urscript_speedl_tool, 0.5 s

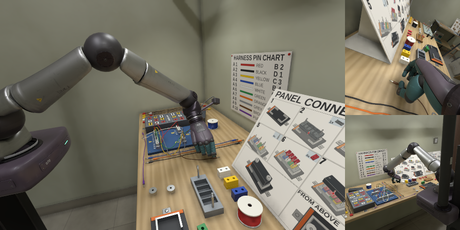R 109 377 529, 22 97 1, 5 0 -100, 5, tips 18 32 106, 18 61 108, 6 44 74, -10 41 66, -21 39 59. Base. Camera 405, -4 35 94, 99 12 0

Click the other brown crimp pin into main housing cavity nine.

speedl(in_tool([0.001, -0.010, 0.061, -0.03, 0.00, 0.12]), a=5)
rq_move(241)
set_thumb([0.000, 0.000, 0.000])
set_index([0.000, 0.000, 0.000])
set_middle([0.000, 0.000, 0.000])
set_ring([0.000, 0.000, 0.000])
set_little([0.000, 0.000, 0.000])
set_base([0.000, 0.000, 0.000])
